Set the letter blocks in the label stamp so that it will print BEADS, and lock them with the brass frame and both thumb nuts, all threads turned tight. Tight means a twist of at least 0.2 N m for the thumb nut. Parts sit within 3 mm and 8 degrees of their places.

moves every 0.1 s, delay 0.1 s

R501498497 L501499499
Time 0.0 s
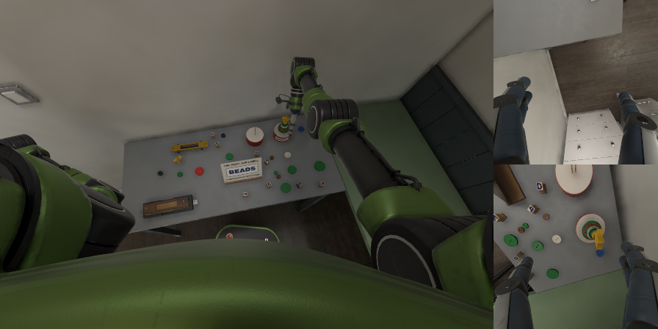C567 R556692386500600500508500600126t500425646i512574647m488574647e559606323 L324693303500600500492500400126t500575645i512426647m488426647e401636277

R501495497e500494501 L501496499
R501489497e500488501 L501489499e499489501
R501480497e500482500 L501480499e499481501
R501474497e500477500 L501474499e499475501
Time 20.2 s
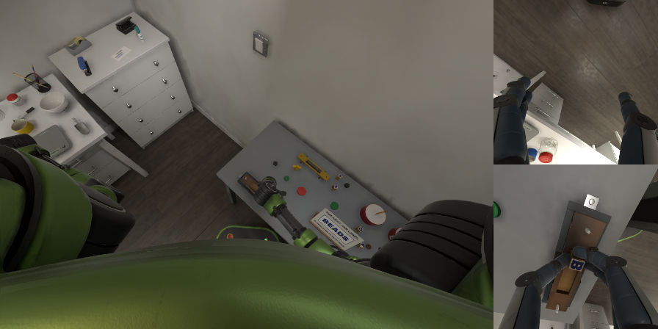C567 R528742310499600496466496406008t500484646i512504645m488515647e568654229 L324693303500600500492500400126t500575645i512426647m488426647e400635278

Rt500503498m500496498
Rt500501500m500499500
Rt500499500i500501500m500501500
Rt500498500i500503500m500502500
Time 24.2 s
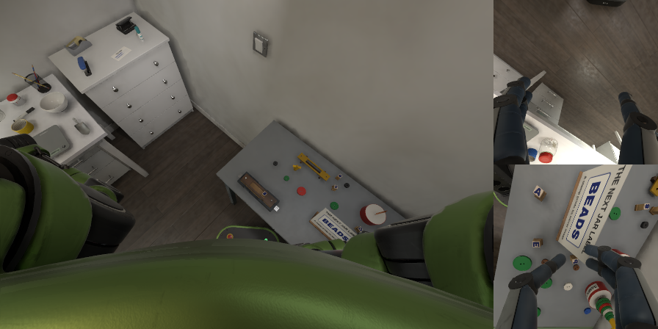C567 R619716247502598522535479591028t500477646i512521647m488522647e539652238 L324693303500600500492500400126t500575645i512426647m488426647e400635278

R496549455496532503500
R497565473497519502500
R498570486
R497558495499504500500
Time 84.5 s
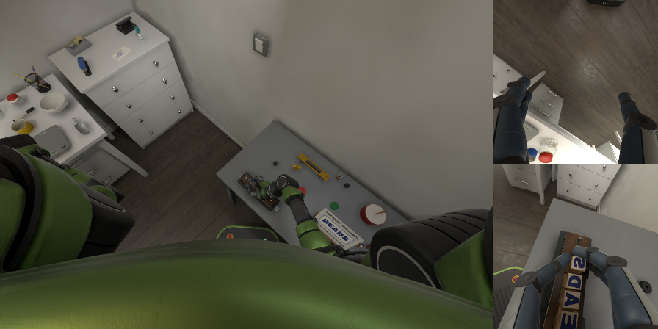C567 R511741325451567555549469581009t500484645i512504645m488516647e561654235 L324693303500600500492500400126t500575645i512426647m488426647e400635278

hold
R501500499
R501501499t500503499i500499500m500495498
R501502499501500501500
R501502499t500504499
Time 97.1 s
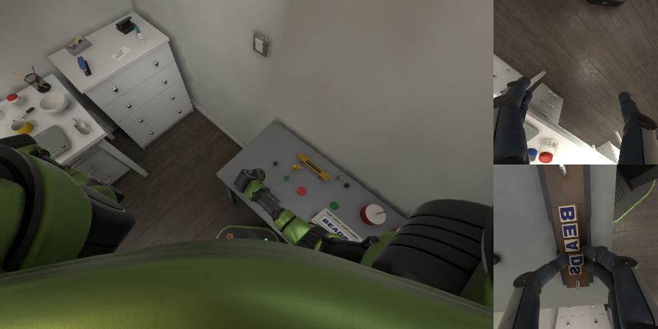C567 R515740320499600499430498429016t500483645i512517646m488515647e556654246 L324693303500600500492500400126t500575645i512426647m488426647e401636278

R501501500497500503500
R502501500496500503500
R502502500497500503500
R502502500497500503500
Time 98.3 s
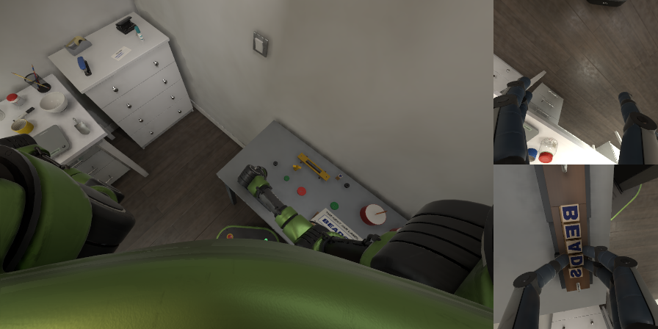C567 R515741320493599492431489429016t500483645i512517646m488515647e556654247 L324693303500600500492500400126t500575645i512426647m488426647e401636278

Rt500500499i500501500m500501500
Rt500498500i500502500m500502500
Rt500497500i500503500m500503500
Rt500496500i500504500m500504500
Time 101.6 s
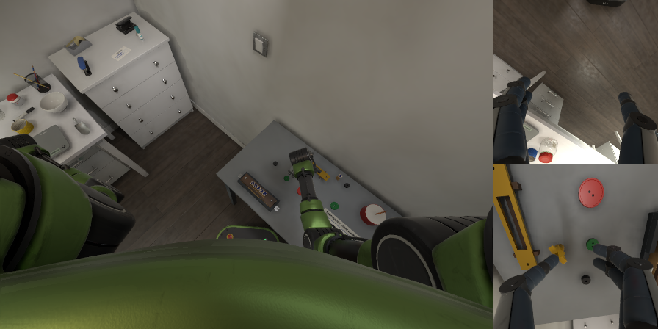C567 R572737342496600497429495430051t500466645i512533646m488533646e560654248 L324693303500600500492500400126t500575645i512426647m488426647e400636278

R570510525503500497500
R562516522
R544520515502500498500
R525519508
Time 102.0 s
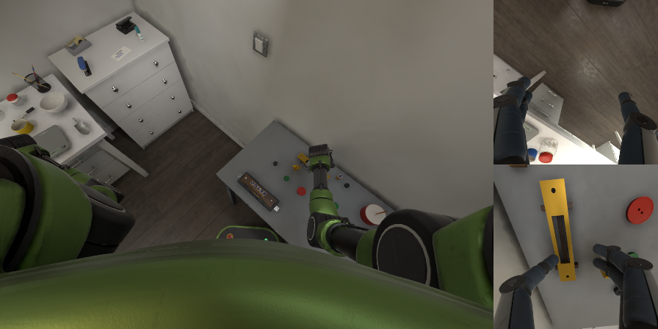C567 R593741350498600499428498430051t500466645i512533646m488533646e563653258 L324693303500600500492500400126t500575645i512426647m488426647e400636278

R511514502
R504509500
hold
hold
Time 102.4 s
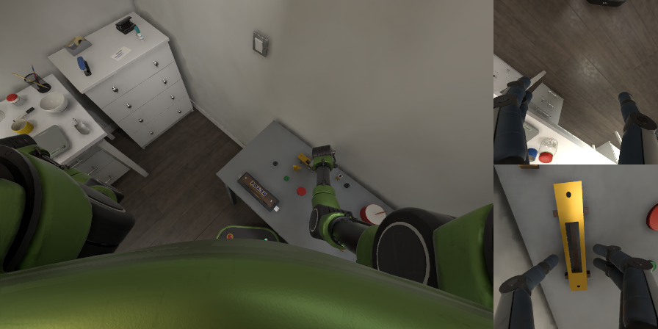C567 R597745351499600500428499430051t500466645i512533646m488533646e566652263 L324693303500600500492500400126t500575645i512426647m488426647e400635278

hold
hold
R501505499
R501510500
R501516500
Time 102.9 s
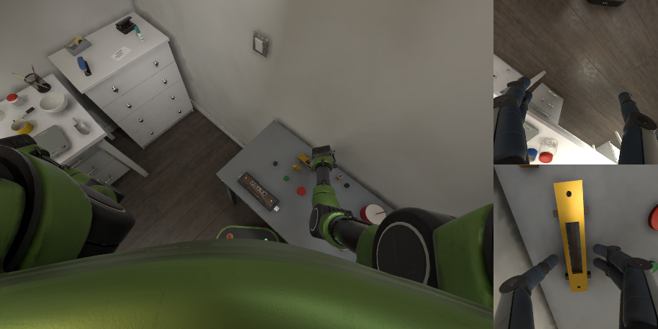C567 R598746351500600500428500430051t500466645i512533646m488533646e566652264 L324693303500600500492500400126t500575645i512426647m488426647e400635278

R500519501
R501517501
R500513501
hold
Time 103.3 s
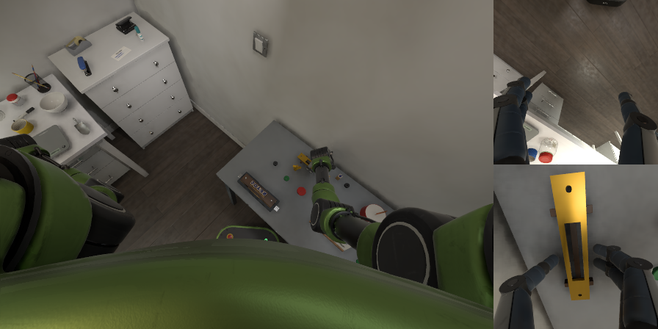C567 R598751351500600500428500430051t500466645i512533646m488533646e567650268 L324693303500600500492500400126t500575645i512426647m488426647e400635278

hold
R501501499
hold
hold
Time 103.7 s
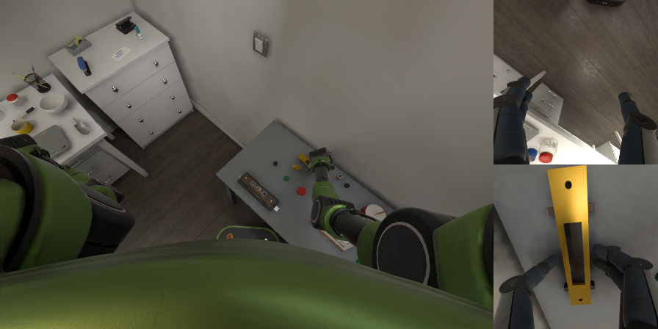C567 R598753352500600500428500430051t500466645i512533646m488533646e567650269 L324693303500600500492500400126t500575645i512426647m488426647e400635278

Rt500504500i500496500m500496500
Rt500505500i500495500m500495500
hold
Rt500505500i500495500m500495500
Rt500505500i500495500m500495500
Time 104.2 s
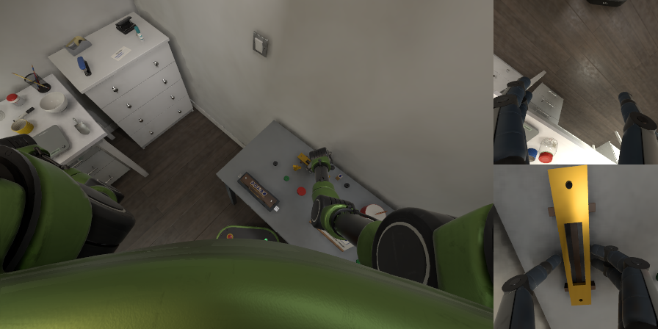C567 R598753352500600500428500430043t500470645i512530646m488529646e567650270 L324693303500600500492500400126t500575645i512426647m488426647e400635278

Rt500505500i500495500m500495500
Rt500505500i500495500m500501500
Rt500505499i500496499m500496499
Rt500517494i500487496m500486496
Rt500527488i500479492m500477492
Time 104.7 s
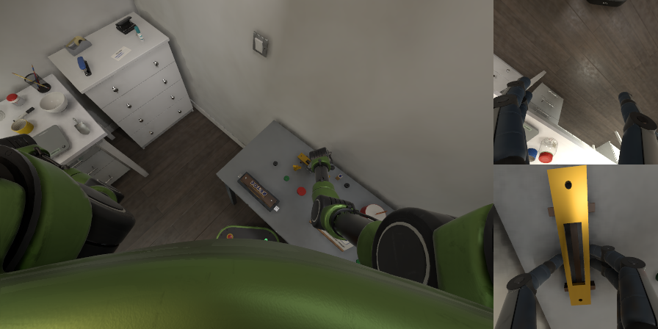C567 R598753352500600500428500430034t500475646i512526647m488526646e567650270 L324693303500600500492500400126t500575645i512426647m488426647e400635278

Rt500529486i500476491m500476491
Ri500476491m500475491
Rt500517493i500484495m500484495
Rt500511496i500487496m500487496
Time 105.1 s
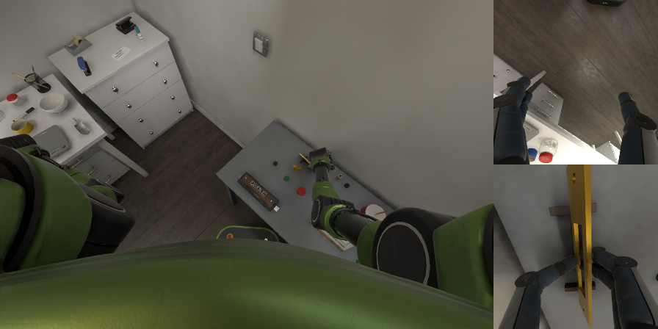C567 R598753352500600500428500430000t500494637i512511642m488511642e567650269 L324693303500600500492500400126t500575645i512426647m488426647e400635278

Rt500512496i500487496
Rt500514494i500485494m500485494
Ri500485494
Rt500515492i500484493m500484493
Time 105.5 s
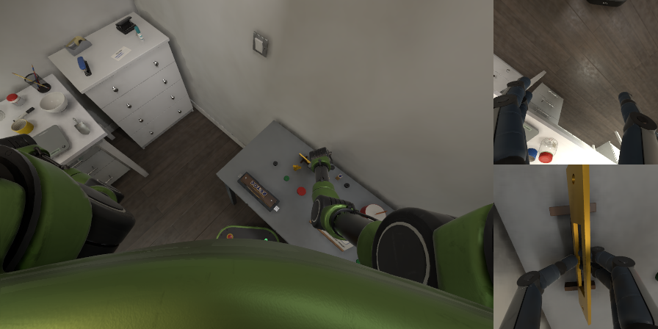C567 R598753352500600500428500430000t500494639i512510643m488510643e567650270 L324693303500600500492500400126t500575645i512426647m488426647e400635278

R501499499t500516492
R502498499
R504498501
R506497504i500483493m500483493
R508498506
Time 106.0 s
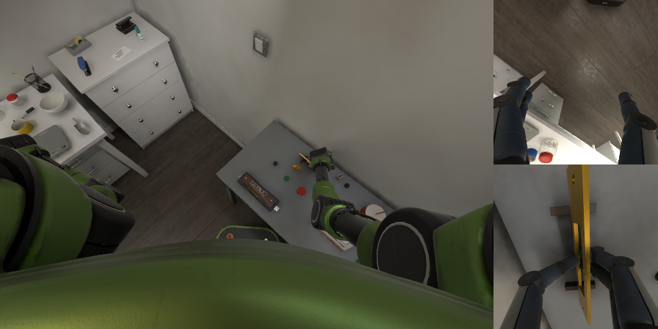C567 R598753352500600500428500430000t500495640i512511644m488510644e567650269 L324693303500600500492500400126t500575645i512426647m488426647e400635278

R509498507t500516491i500482492m500482492
R508500507
R506501505
R504501503
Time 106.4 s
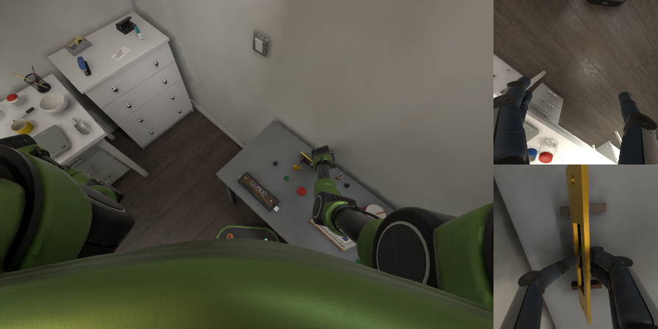C567 R600753354500600500428500430000t500494640i512510644m488510644e569649272 L324693303500600500492500400126t500575645i512426647m488426647e400635278

Rt500513494i500486494m500486494
Rt500505498i500495498m500495498
R501501499t500499500i500501500m500501500
Rt500498500i500502500m500502500
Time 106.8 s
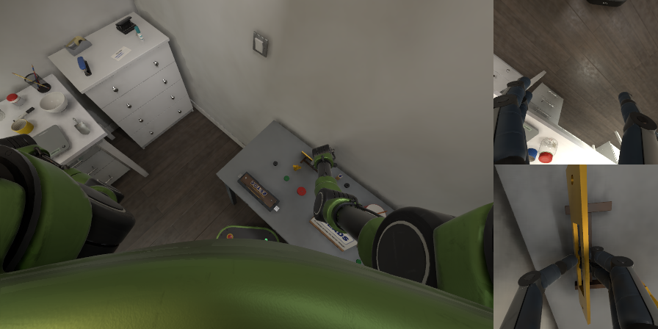C567 R601753355500600500428500430000t500494641i512510645m488510645e570648275 L324693303500600500492500400126t500575645i512426647m488426647e400635278

Rt500497500i500502500m500502500
Rt500498500
hold
hold
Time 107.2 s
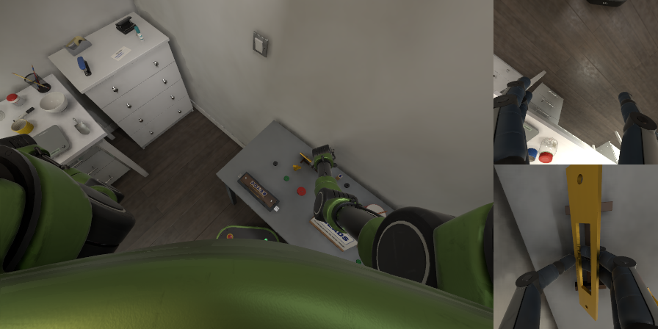C567 R601753355500600500428500430006t500491641i512514645m488514645e570648274 L324693303500600500492500400126t500575645i512426647m488426647e400635278

Rt500496501i500503500m500503500
R499498497t500491503i500506501m500506501
R497497495t500488504i500508501m500508501
R496497494t500489503i500509501m500508501
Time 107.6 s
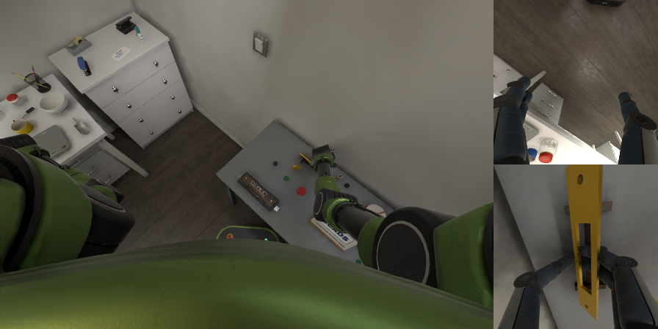C567 R601753355500600500428500430012t500487642i512516645m488516645e569648274 L324693303500600500492500400126t500575645i512426647m488426647e400635278

R495498494i500509501m500507501
R495499494t500492501i500510501m500509501
R495500494i500507501m500508501
R495501494t500492501i500506500m500511500
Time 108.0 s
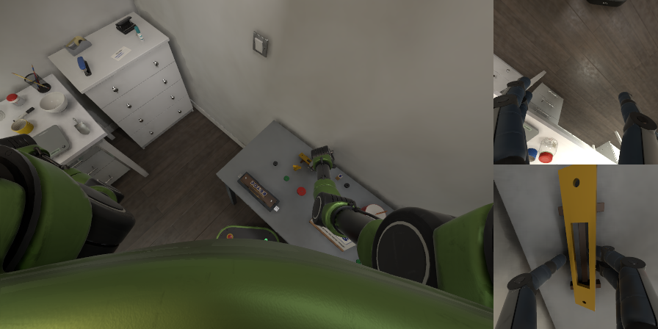C567 R599753353500600500428500430033t500476645i512527647m488526647e568649271 L324693303500600500492500400126t500575645i512426647m488426647e400635278

R496501494i500502499m500509499
R497500495t500496500m500504499
Rm500498500
Rm500496500
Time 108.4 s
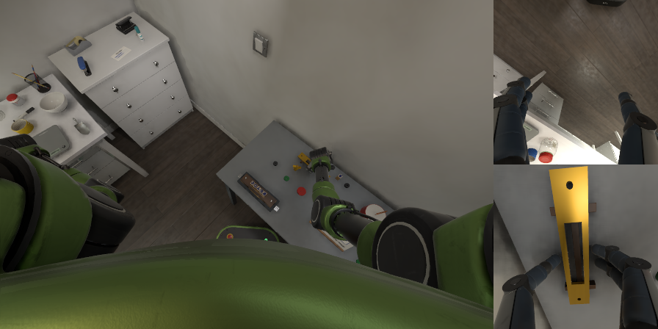C567 R598753352500600500428500430048t500468646i512531646m488536646e567650269 L324693303500600500492500400126t500575645i512426647m488426647e400635278

Ri500500501
Rm500498500
hold
R501500499
R502500500500502499500
R503500501
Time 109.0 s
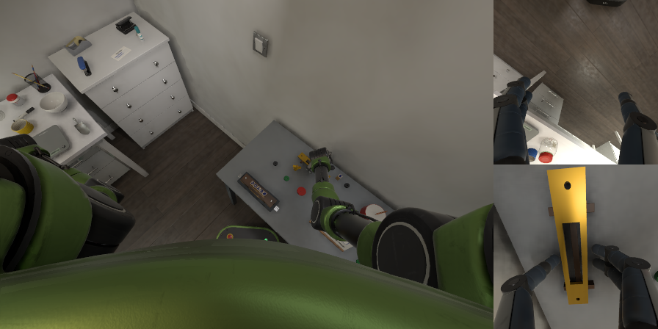C567 R597753352500600500428500430047t500468645i512532647m488532646e567650269 L324693303500600500492500400126t500575645i512426647m488426647e400635278

R503500501500502499500
hold
hold
hold
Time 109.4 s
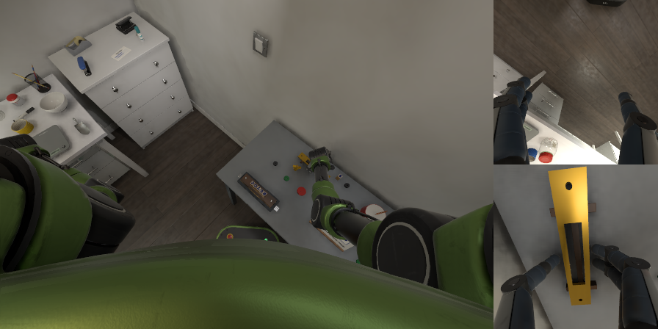C567 R598753352501600500427500432047t500468645i512531647m488532646e567650270 L324693303500600500492500400126t500575645i512426647m488426647e400635278

hold
Rt500505500i500494500m500495500
hold
Rt500505500i500494500m500495500
Rt500505500i500494500m500495500
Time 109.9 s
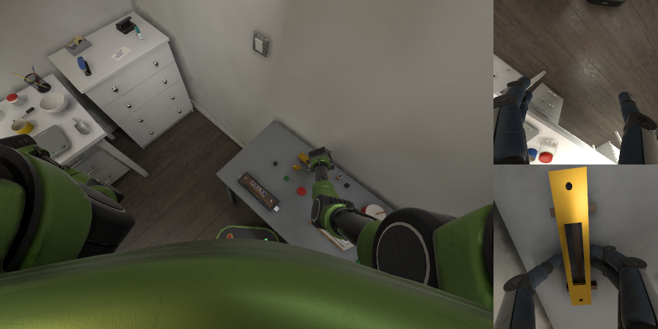C567 R598753352501600500427500432039t500472645i512527647m488528646e567650270 L324693303500600500492500400126t500575645i512426647m488426647e400635278

Rt500505500i500500499m500495500
Rt500500499m500499500
Rt500503499i500496499m500498499
Rt500506498i500492499m500496499
Rt500508498i500492499m500494499
Rm500494499
hold
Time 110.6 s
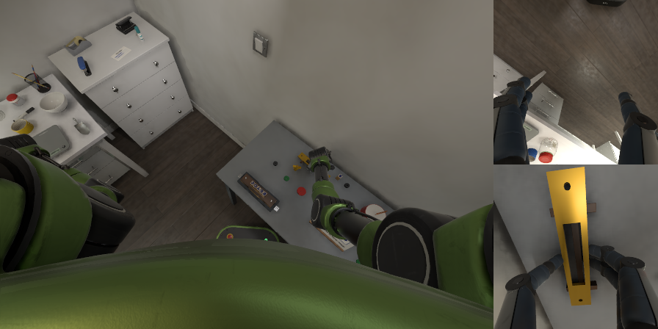C567 R598753352501600500427500432036t500473645i512526647m488526647e567650270 L324693303500600500492500400126t500575645i512426647m488426647e400635278

hold
Rt500504499i500497499m500497499
Rt500499500i500499500m500500501
Rt500498500i500502500m500502500
Rt500497500i500503500m500503500
hold
Ri500502500
hold
R500498499500500501500t500499500
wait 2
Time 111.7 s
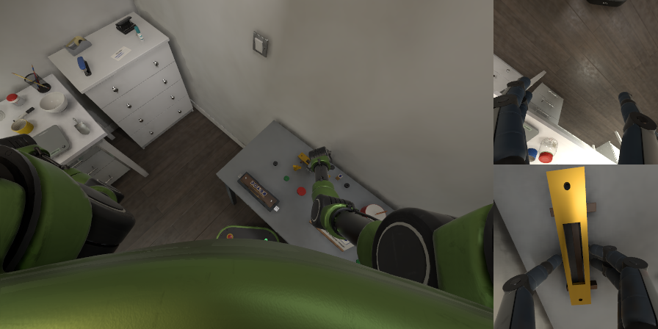C567 R598753352500600500427500432041t500470645i512529647m488529647e567650270 L324693303500600500492500400126t500575645i512426647m488426647e400635278

hold
hold
Rt500503501i500495500m500495500
Rt500504501
Rt500505500i500494500m500495500
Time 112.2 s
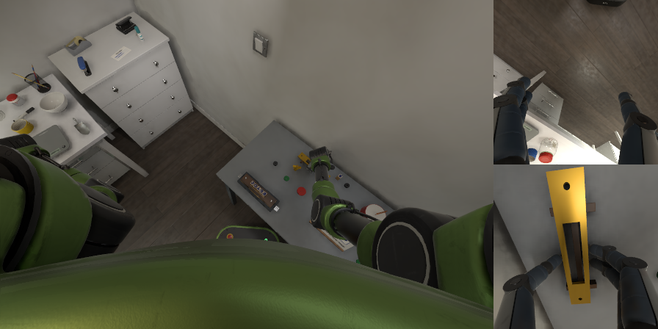C567 R598753352500600500427500432038t500471646i512527647m488527647e567650270 L324693303500600500492500400126t500575645i512426647m488426647e400635278

Rt500503500i500498500m500499500
Rt500507498i500495499m500495499
Rt500513496i500490497m500490497
Rt500518493i500486495m500485495
Rt500517494
Rt500520493i500483495m500483495
R501498498t500523491i500480494m500480494
R501496498t500524490i500480493m500480493
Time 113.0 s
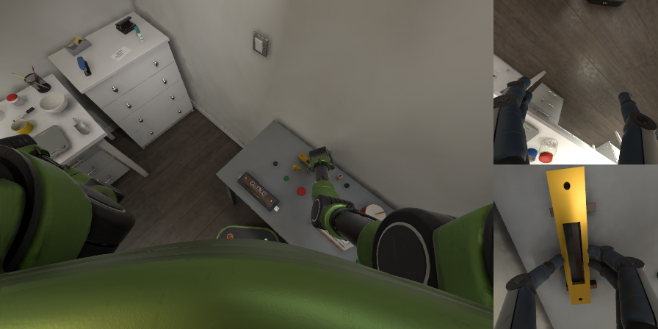C567 R598753352500600500427500432032t500475645i512524646m488524646e567650270 L324693303500600500492500400126t500575645i512426647m488426647e400635278

R501492499
R501487499t500524491
R501489499
R501491499
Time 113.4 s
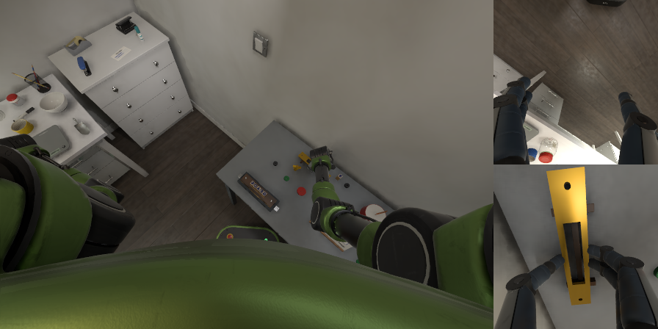C567 R598750352500600500427500432032t500475645i512524647m488524646e567650268 L324693303500600500492500400126t500575645i512426647m488426647e400635278

hold
hold
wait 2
R501497499
R501494499
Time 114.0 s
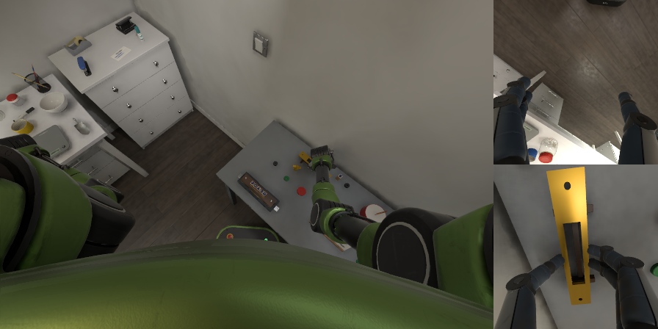C567 R598749352500600500427500432032t500475645i512524647m488524646e567651267 L324693303500600500492500400126t500575645i512426647m488426647e400635278

R500486499
R499478498
R493467495
R486457492
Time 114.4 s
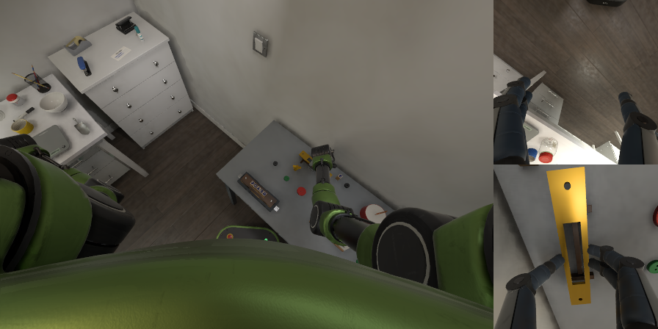C567 R598746352500600500427500432032t500475645i512524647m488524646e566651265 L324693303500600500492500400126t500575645i512426647m488426647e400635278

R472450486500500501500
R459448480500499501500
R446454474499499501500
R436463469499499501500
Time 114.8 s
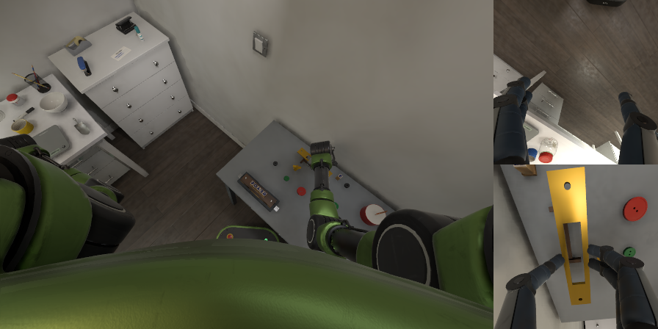C567 R590731349500600500427500432032t500475645i512524647m488524646e562654254 L324693303500600500492500400126t500575645i512426647m488426647e400635278

R430475467498499502500
R427486465498498502500
R425493464
R424498464
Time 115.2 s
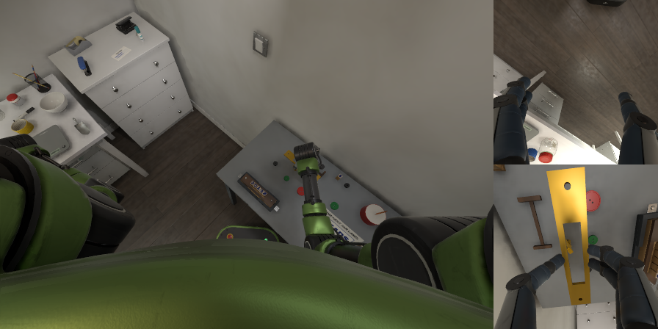C567 R569722339499600499428499431032t500475645i512524647m488524646e560655242 L324693303500600500492500400126t500575645i512426647m488426647e400635278

R424501464499499502500
R424505464499498502500
R426511465
R430517467498499502500
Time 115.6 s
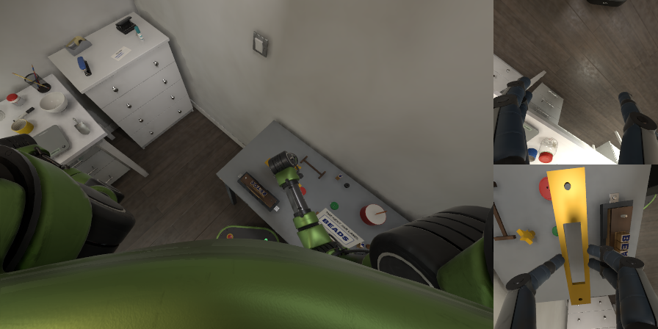C567 R544722328498600498429497430032t500475645i512524647m488524646e562655236 L324693303500600500492500400126t500575645i512426647m488426647e400636278

R441524471
R453527477
R468528484
R481525490
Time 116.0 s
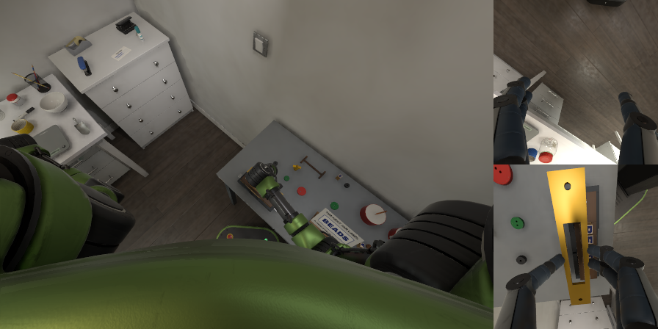C567 R524728319497600497430496429032t500475645i512524647m488524646e562655239 L324693303500600500492500400126t500575645i512426647m488426647e401636278

R491519495
R496512498500499501500t500523492i500479493m500479493
R499507498
hold
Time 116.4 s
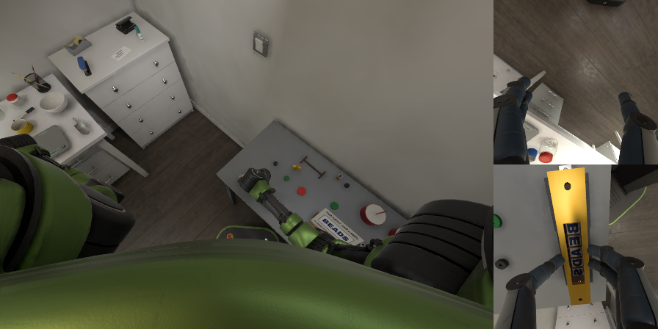C567 R519735317497600496430495429032t500475645i512524647m488524646e560655241 L324693303500600500492500400126t500575645i512426647m488426647e401636278

hold
hold
hold
R501501499500500499500
R501502499500501498500
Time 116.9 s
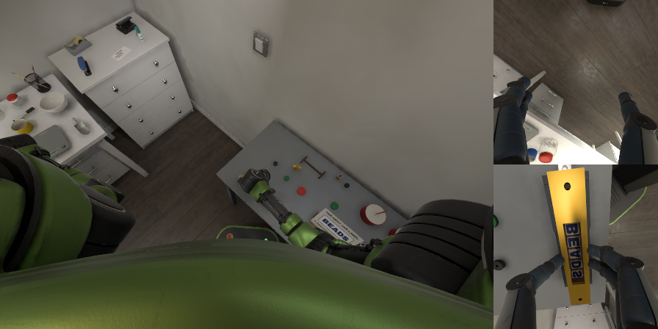C567 R519736317496600496430495429032t500475645i512524647m488524646e560655241 L324693303500600500492500400126t500575645i512426647m488426647e401636278

R501503499
R500503499501500498500
R501503499
R500503499
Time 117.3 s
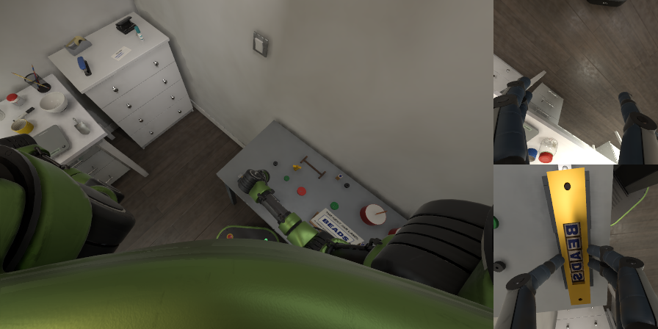C567 R519738317499600497430497429032t500475645i512524647m488524646e559655242 L324693303500600500492500400126t500575645i512426647m488426647e401636278

R501503499500500500500
R501504499
R501504499
R501504499
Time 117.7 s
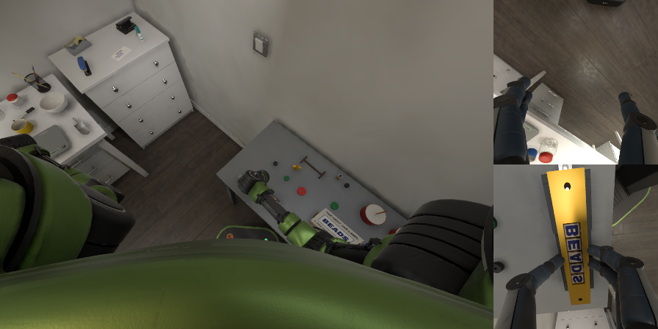C567 R519739317499600497430497429032t500475645i512524647m488524646e559655242 L324693303500600500492500400126t500575645i512426647m488426647e401636278

R501503499
R501503500
R501503499
R500504499
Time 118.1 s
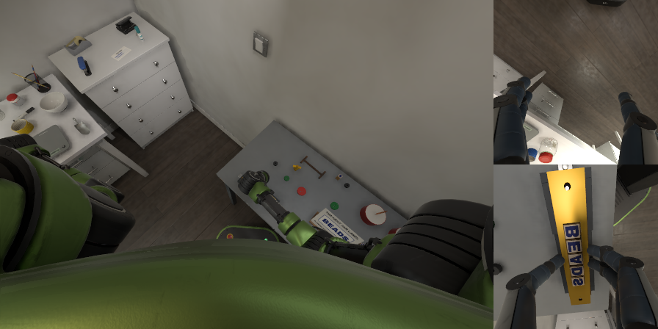C567 R519741317499600497430497429032t500475645i512524647m488524646e559655243 L324693303500600500492500400126t500575645i512426647m488426647e401636278

R500505499
R500505499
R501505499
R501504499
